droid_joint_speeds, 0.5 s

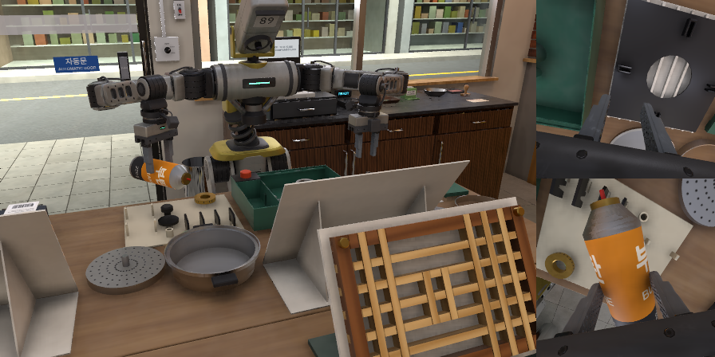R joints 85 74 -75 105 -89 101 -8, 403 -375 172, 0 0 -100, 64 -77 0, 60. L joints 86 56 -80 108 90 -97 51, 424 247 145, 0 0 -100, 1 100 0, 40. Torso joints 381. Base. Camera 1559 -443 564, -89 29 -36, 31 95 -1

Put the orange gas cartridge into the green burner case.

[-0.01, -0.20, 0.02, 0.07, 0.00, 0.02, -0.47, 0.54, 0.00, 0.00, 0.00, 0.00, 0.00, 0.00, 0.00, 0.64, 0.000, 0.000, 0.000, 0.000]
